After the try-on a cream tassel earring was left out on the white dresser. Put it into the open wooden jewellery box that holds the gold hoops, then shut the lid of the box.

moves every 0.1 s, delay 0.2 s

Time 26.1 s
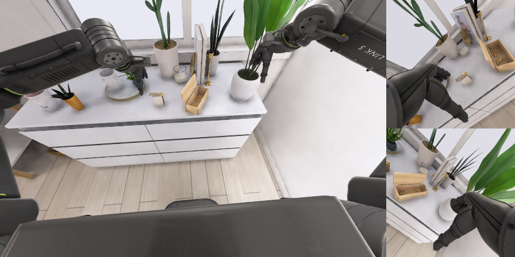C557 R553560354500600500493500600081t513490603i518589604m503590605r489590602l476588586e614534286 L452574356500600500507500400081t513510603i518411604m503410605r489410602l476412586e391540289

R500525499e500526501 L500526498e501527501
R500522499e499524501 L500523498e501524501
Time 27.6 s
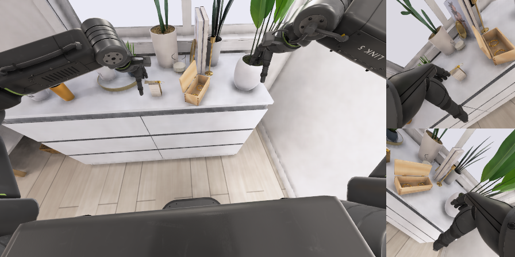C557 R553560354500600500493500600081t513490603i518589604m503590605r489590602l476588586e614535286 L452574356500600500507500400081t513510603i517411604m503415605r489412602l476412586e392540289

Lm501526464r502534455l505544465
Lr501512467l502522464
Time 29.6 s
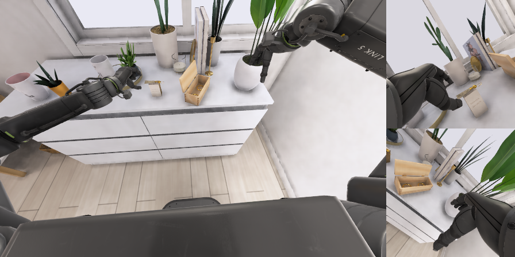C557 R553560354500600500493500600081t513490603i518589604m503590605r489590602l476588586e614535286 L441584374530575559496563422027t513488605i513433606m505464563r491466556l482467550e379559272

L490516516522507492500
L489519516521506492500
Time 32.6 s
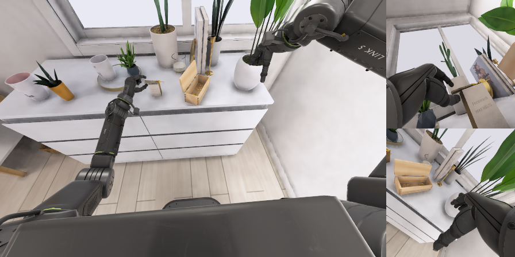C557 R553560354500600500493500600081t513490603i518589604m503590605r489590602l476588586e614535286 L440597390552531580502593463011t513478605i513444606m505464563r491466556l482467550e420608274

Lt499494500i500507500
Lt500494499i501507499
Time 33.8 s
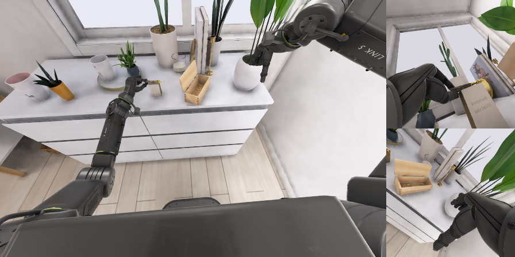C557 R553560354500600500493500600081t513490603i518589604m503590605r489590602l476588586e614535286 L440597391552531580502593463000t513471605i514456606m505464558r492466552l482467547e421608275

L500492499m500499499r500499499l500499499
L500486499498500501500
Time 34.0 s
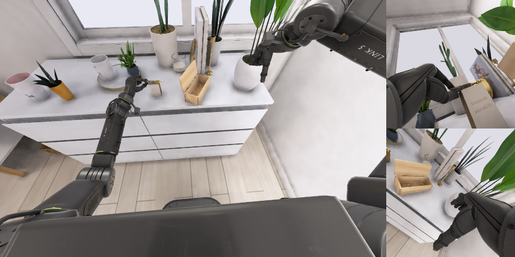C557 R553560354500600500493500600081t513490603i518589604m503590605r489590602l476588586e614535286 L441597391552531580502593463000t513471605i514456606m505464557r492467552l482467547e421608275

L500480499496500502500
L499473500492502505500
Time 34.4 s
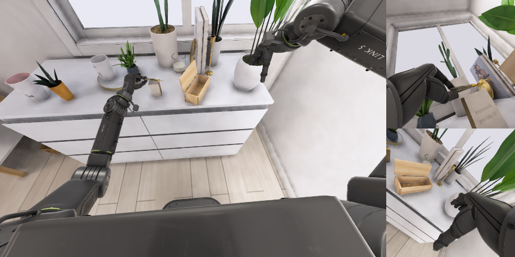C557 R553560354500600500493500600081t513490603i518589604m503590605r489590602l476588586e614535286 L441592391552534579501592460000t513471605i514457605m505463556r492466551l482466546e418607275

hold
hold
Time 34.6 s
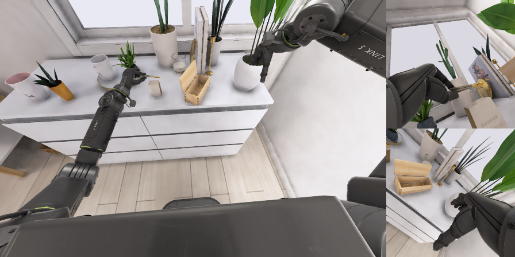C557 R553560354500600500493500600081t513490603i518589604m503590605r489590602l476588586e614535286 L441588391552540576497589455000t512471605i514457605m505463556r492466551l482466546e410602275

hold
hold
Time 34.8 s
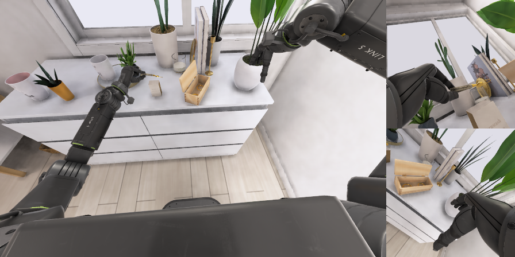C557 R553560354500600500493500600081t513490603i518589604m503590605r489590602l476588586e614535286 L441586391551543574495588453000t512471605i514457605m505463556r492466551l482466546e405598276

L499499499
L501498499499500500500
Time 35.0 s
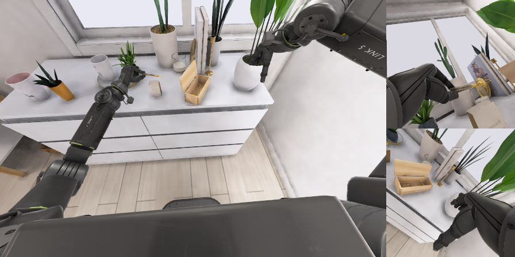C557 R553560354500600500493500600081t513490603i518589604m503590605r489590602l476588586e614535286 L441586391551543574495588452000t512471605i514457605m505463556r492466551l482466546e404597276

L512492499495495498500
L525485497491490496500
L533482495488485493500
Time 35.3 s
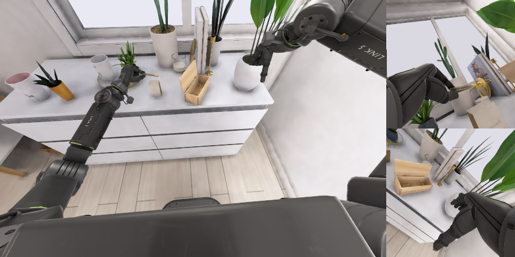C557 R553560354500600500493500600081t513490603i518589604m503590605r489590602l476588586e614535286 L441586391551543574495588452000t512471605i514457605m505463556r492466551l482466546e404597276

L532485493486482492500e471431524
L530490493484480493500
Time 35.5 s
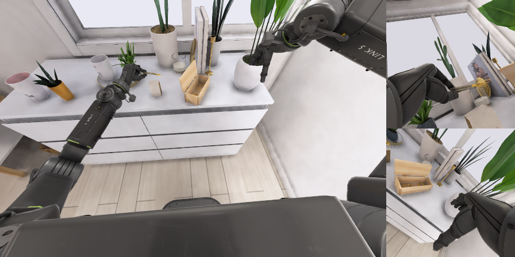C557 R553560354500600500493500600081t513490603i518589604m503590605r489590602l476588586e614535286 L444584391549546574498586448000t512471605i514457605m505463556r492466551l482466546e400592277

L530493494482480494500
L533493494482481494500
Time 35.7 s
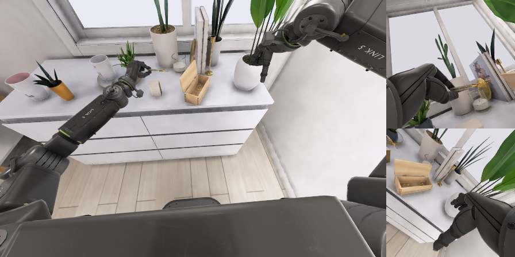C557 R553560354500600500493500600081t513490603i518589604m503590605r489590602l476588586e614535286 L450580391545548575508582444000t512471605i514457605m505463556r492466551l482466546e394582280

L537492495482482494500t502492498i500503499r500499499
L539491495483482494500e533487534
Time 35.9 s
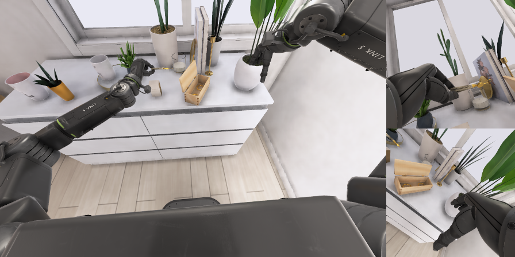C557 R553560354500600500493500600081t513490603i518589604m503590605r489590602l476588586e614535286 L455579390539552576518576438000t512471605i514457605m505463556r492466551l482466546e393574285

L540491495483482494500e539488535
L540492496483482494500
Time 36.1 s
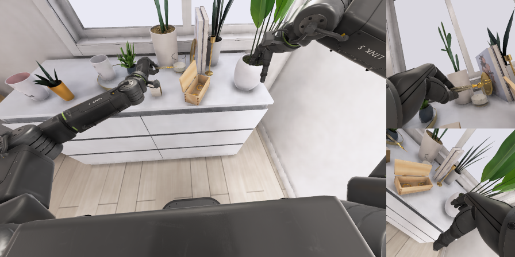C557 R553560354500600500493500600081t513490603i518589604m503590605r489590602l476588586e614535286 L460578389533558574527569433000t512471605i514457605m505463556r492466551l482466546e397571289

L538493496484482494500
L533495496486484494500e544491527
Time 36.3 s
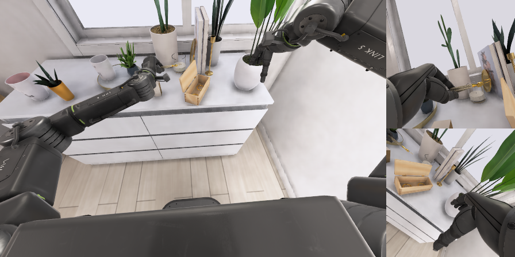C557 R553560354500600500493500600081t513490603i518589604m503590605r489590602l476588586e614535286 L466577389529564572536562430000t513471605i514456606m505463556r492465550l482466546e402570294

L531496496489488495500e537483523
L542498494490495495500e532442525
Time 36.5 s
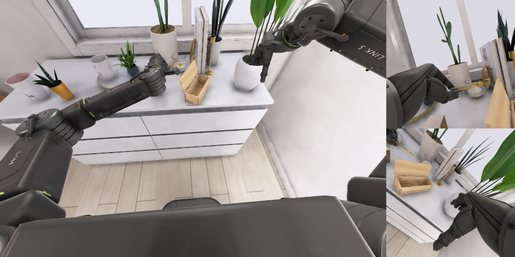C557 R553560354500600500493500600081t513490603i518589604m503590605r489590602l476588586e614534286 L472576388524569568545554429000t513471605i514456606m505463556r492465550l482466546e409568300

Re499499501 L529499496491493496500e531398521
L516498499491487497500e538395516
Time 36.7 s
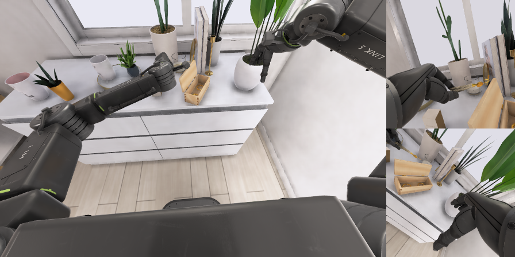C557 R553560354500600500493500600081t513490603i518589604m503590605r489590602l476588586e614534286 L477576388521573565552548429000t513471605i514456606m505463556r492465550l482466546e415566303

L509498502488480496500e545423509
L517500501486479495500e557452507
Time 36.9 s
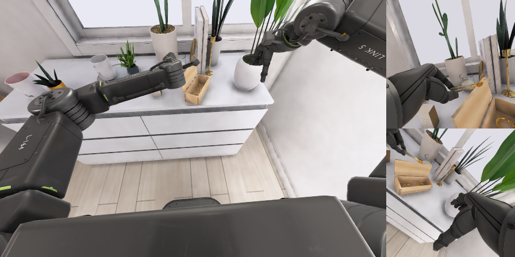C557 R553559354500600500493500600081t513490603i518589604m503590605r489590602l476588586e614534286 L485576387523576561554543428000t513471605i514456606m505463556r492465550l482466546e421554308

L528504500484480494500e565469505
L533508500484481493500e569480503
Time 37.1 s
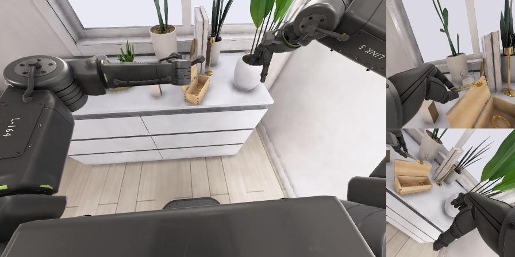C557 R553560354500600500493500600081t513490603i518589604m503590605r489590602l476588586e614534286 L486577387518578559562538431000t513470605i514456606m505463556r492465550l482466546e427539310

L534512499484481493500e568490499
L531518500484481493500e566502496
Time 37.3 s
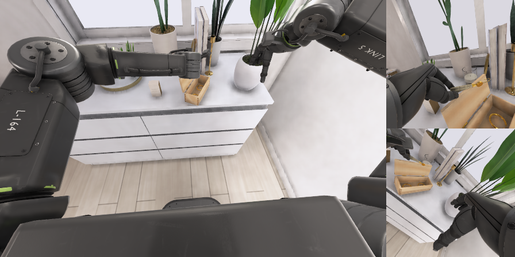C557 R553560354500600500493500600081t513490603i518589604m503590605r489590602l476588586e614534286 L490578387515583554571530436000t513470605i514456606m505463556r492465550l482466546e436533311

L527523500485482493500e564513495
L520529501488486494500
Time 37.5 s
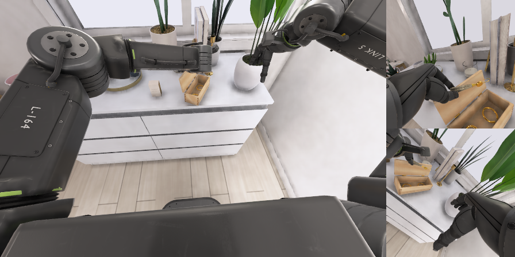C557 R553560354500600500493500600081t513490603i518589604m503590605r489590602l476588586e614534286 L495580388512587548578522441000t513470605i514456606m505463556r492465550l482466546e447531311

L513532502493491495500
L506526501
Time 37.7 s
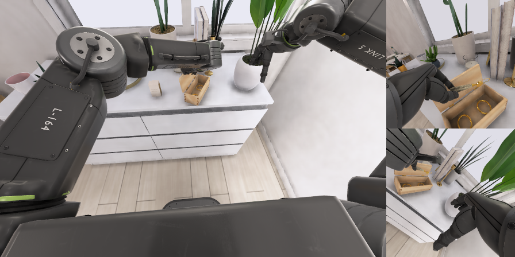C557 R553560354500600500493500600081t513490603i518589604m503590605r489590602l476588586e614534286 L500583388511590542585514448000t513470605i514456606m505463556r492465550l482466546e457532310

L502516500499498499500
hold
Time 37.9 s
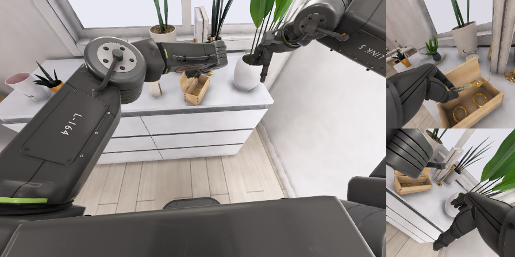C557 R553560354500600500493500600081t513490603i518589604m503590605r489590602l476588586e613534286 L503588388511592537588508453000t513470605i514456606m505463556r492465550l482466546e463536309

hold
hold
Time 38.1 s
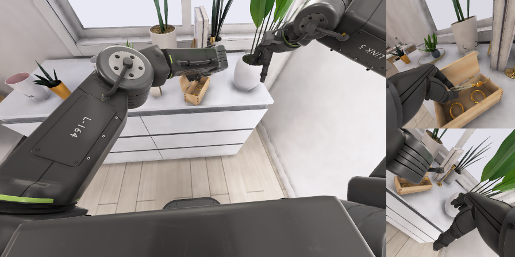C557 R553560354500600500493500600081t513490603i518589604m503590605r489590602l476588586e613534286 L503592388511592537589507455000t513470605i514456606m505463556r492465550l482466546e465538309

hold
hold
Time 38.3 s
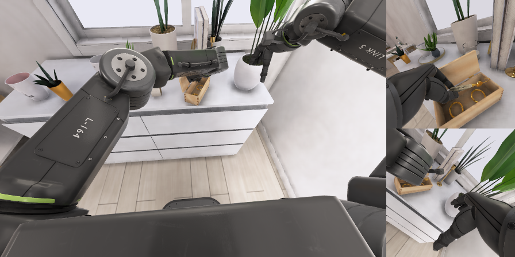C557 R553560354500600500493500600081t513490603i518589604m503590605r489590602l476588586e614534286 L503592388511592536589507455000t513470605i514456606m505463556r492465550l482466546e466539309

hold
hold
L498499498
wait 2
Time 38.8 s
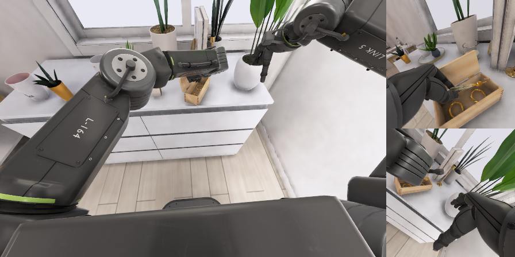C557 R553560354500600500493500600081t513490603i518589604m503590605r489590602l476588586e614534286 L503593388511592537589507455000t513470605i514456606m505463556r492465550l482466546e466539309

hold
L498509499e500512501
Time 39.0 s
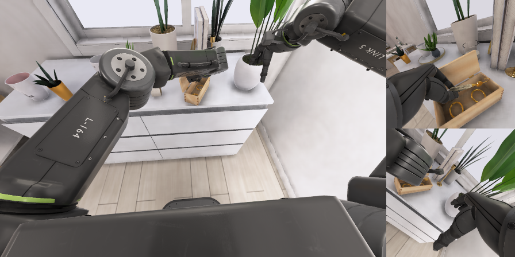C557 R553560354500600500493500600081t513490603i518589604m503590605r489590602l476588586e614534286 L503593388511592537589507455000t513470605i514456606m505463556r492465550l482466546e466539309

L498519500e501523502
L498526500e500528501
Re499500501 L498527500e502527500
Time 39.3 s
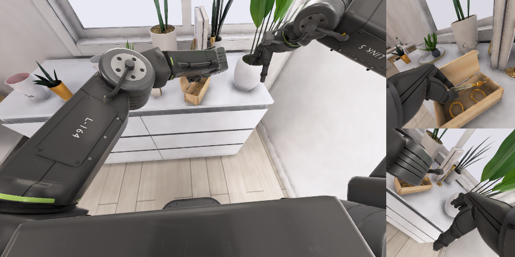C557 R553560354500600500493500600081t513490603i518589604m503590605r489590602l476588586e613534286 L503593388511592537589507455000t513470605i514456606m505463556r492465550l482466546e465540310

L498524499e503524500
L498520499e503519499
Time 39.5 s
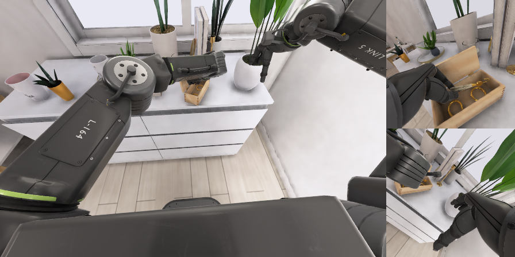C557 R553560354500600500493500600081t513490603i518589604m503590605r489590602l476588586e613534286 L503597389511592536589507455000t513470605i514456606m505463556r492465550l482466546e465544310

L499516499e503518498
L499512499
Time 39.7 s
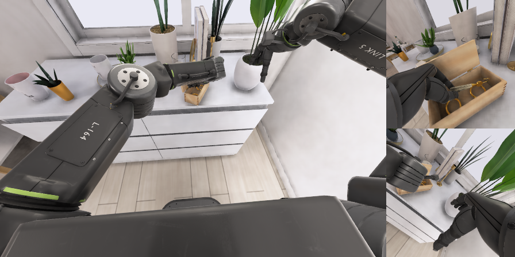C557 R553560354500600500493500600081t513490603i518589604m503590605r489590602l476588586e614534286 L503601389511592536589507455000t513470605i514456606m505463556r492465550l482466546e465547310

hold
L499504498
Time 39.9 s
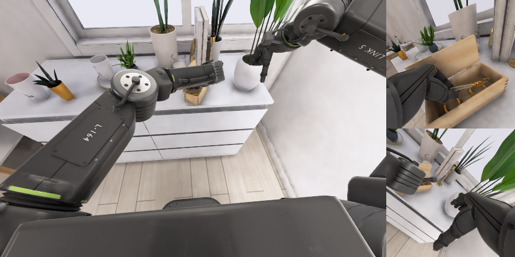C557 R553560354500600500493500600081t513490603i518589604m503590605r489590602l476588586e614534286 L503604389511592536589507455000t513470605i514456606m505463556r492465550l482466546e466550310

hold
hold
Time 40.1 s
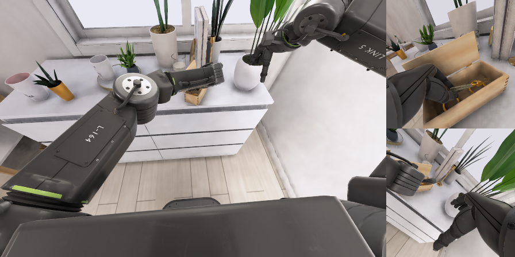C557 R553560354500600500493500600081t513490603i518589604m503590605r489590602l476588586e614534286 L503606389511592536589507455000t513470605i514456606m505463556r492465550l482466546e466552310

hold
L499500499t501494498i501503499
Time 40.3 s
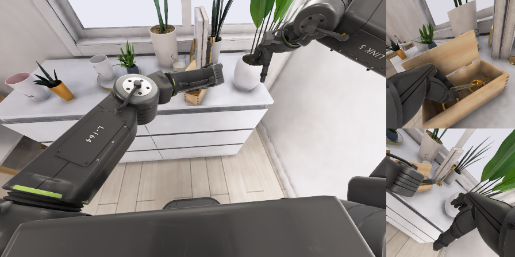C557 R553560354500600500493500600081t513490603i518589604m503590605r489590602l476588586e614534286 L503606389511592537589507455000t513470605i514456606m505463556r492465550l482466546e466552310

L499501499t500498500i500501500
Lt500501500i500499500
L499498498t500501500
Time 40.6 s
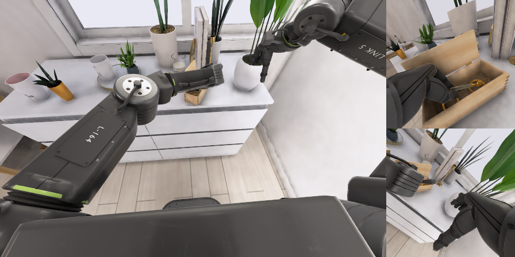C557 R553560354500600500493500600081t513490603i518589604m503590605r489590602l476588586e614534286 L503607389511592537589507455000t513470605i514456606m505463556r492465550l482466546e466552310

L499493498t500502499i499498500
L499487498t500502500i499496501
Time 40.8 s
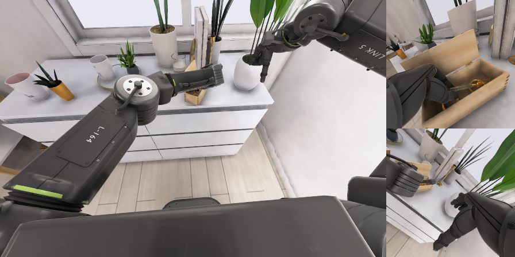C557 R553560354500600500493500600081t513490603i518589604m503590605r489590602l476588586e614534286 L503607389511592537589507455000t513471605i514455606m505463556r492465550l482466546e466553310

L500478499499502501500t500505500i498489501m500500501r500500501l500500501e500484500
Re499500501 L501470499498505502500t500508499i498485499m500501503r500501502e499476501
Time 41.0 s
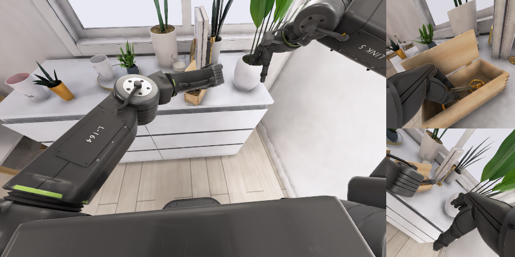C557 R553560354500600500493500600081t513490603i518589604m503590605r489590602l476588586e614534286 L503606389511592537589507455001t512473605i514456606m505463556r492465550l482466546e466552310

L501465498496510504500t500504499i499489499m500501504r500502503e495472501
L501463498494515505500t500500499i500496498r500502503l500500501
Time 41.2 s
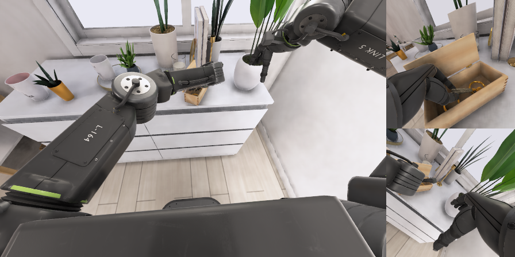C557 R553560354500600500493500600081t513490603i518589604m503590605r489590602l476588586e614534286 L503604389511592536589507454004t512474605i513453606m505463557r492465550l482466546e465550310

L499462498492518507500t500498500m500500502l500500501
L498463499491520507500i500501500m500500502r500500502l500500501
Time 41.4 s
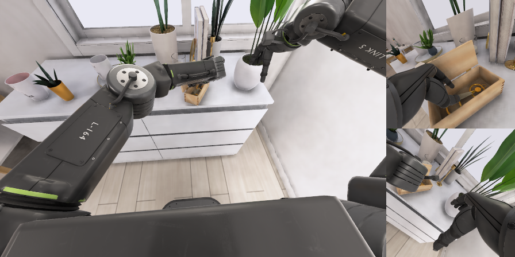C557 R553560354500600500493500600081t513490603i518589604m503590605r489590602l476588586e613534286 L503599389511593535586508450012t512479604i512445606m505463559r492466552l482466547e465546310

L495463500491520507500r500499502l501501503
L493463500492520507500
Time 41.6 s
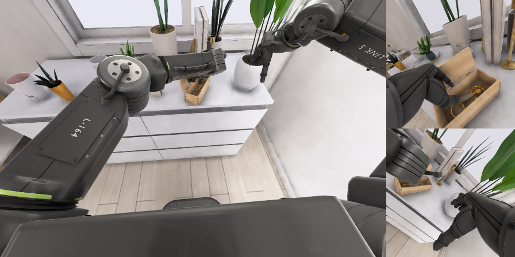C557 R553560354500600500493500600081t513490603i518589604m503590605r489590602l476588586e614534286 L504593388511595530581509442012t512478604i513444605m505464561r492467554l482466547e462541310

L488465501492520508500l500500501
L484468502492520508500l500500501
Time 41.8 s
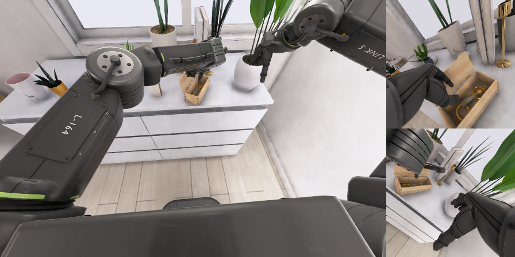C557 R553560354500600500493500600081t513490603i518589604m503590605r489590602l476588586e614534286 L503587388510597524574509433011t512477604i513444605m505464562r492467555l482466548e460538311

L477476505492520507500
L473486507492520507500
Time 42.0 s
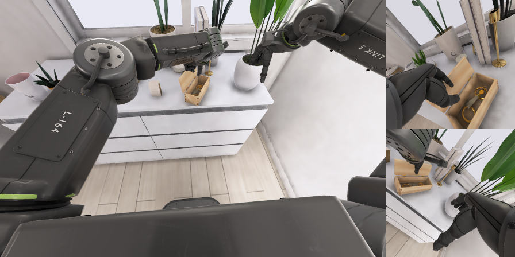C557 R553560354500600500493500600081t513490603i518589604m503590605r489590602l476588586e614534286 L502582388508598518566509425011t512477604i513444606m505464562r492466556l482467550e458535310

L472499508492520507500
L475509508493519507500
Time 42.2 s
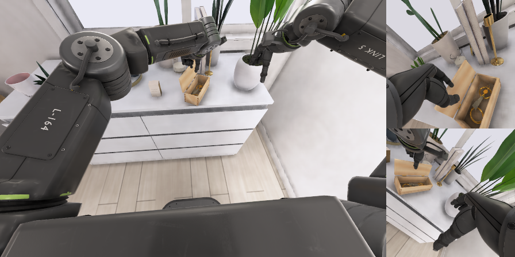C557 R553560354500600500493500600081t513490603i518589604m503590605r489590602l476588586e614534286 L499577389505599513557508418011t512477604i513444606m505464562r492466556l482467550e454532311

L483511505495513505500
hold
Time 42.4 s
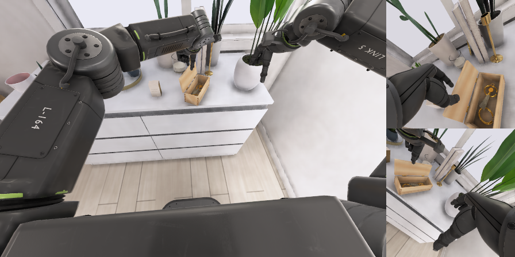C557 R553560354500600500493500600081t513490603i518589604m503590605r489590602l476588586e614534286 L495576390502600508547506412011t512477604i513444606m505464562r492466556l482467550e451532311

L496502500499503501500
hold
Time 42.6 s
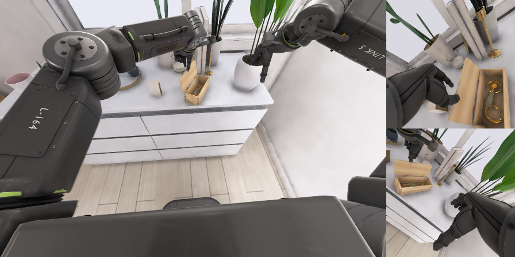C557 R553560354500600500493500600081t513490603i518589604m503590605r489590602l476588586e614534286 L491579391499600505538504408011t512477604i513444606m505464562r492466556l482467550e448533311

hold
hold
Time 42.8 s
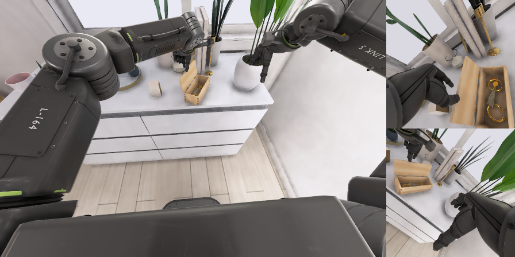C557 R553560354500600500493500600081t513490603i518589604m503590605r489590602l476588586e614534286 L490579392499600504536504407011t512477604i513444606m505464562r492466556l482467550e448533311

L498503498t500503500i500497500
L498506498t500508500i500492500
L499510498t500513500i500487500e502502500
